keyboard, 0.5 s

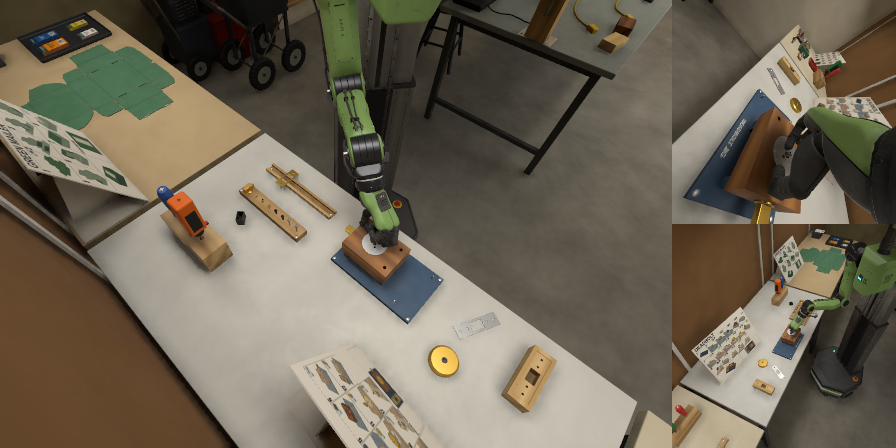R 95 720 420, -25 95 -21, 63 -1 -78, 17, tips 20 23 109, 18 64 105, 6 45 63, -10 43 56. Base. Camera 806, 0 84 54, 100 -1 0

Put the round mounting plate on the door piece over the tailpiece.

> r6 z24 thumb -3 -22 10 index -3 19 9 middle 0 -1 10 ring 0 -3 9 B 0 0 0.1
